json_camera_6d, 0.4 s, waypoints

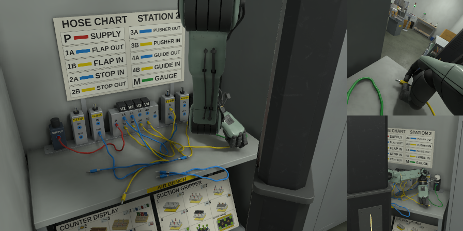R 270 132 1312, 15 82 55, 59 37 -72, 0, tips 22 45 128, 25 68 132, 8 54 75, -14 51 67. Base. Camera 733, 0 -89 -46
{"arm": {"position": [0.270, 0.132, 1.312], "rotation": [0.795, -0.430, 0.427, 0.588, 0.375, -0.717], "gripper": 0.000, "thumb": [0.022, 0.045, 0.128], "index": [0.025, 0.068, 0.132], "middle": [0.008, 0.054, 0.075], "ring": [-0.014, 0.051, 0.067]}, "base": [0.000, 0.000, 0.000]}

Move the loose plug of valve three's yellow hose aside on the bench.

{"arm": {"position": [0.271, 0.140, 1.316], "rotation": [0.794, -0.435, 0.424, 0.588, 0.371, -0.719], "gripper": 0.000, "thumb": [0.022, 0.044, 0.128], "index": [0.025, 0.068, 0.133], "middle": [0.008, 0.054, 0.075], "ring": [-0.014, 0.051, 0.068]}, "base": [0.000, 0.000, 0.000]}
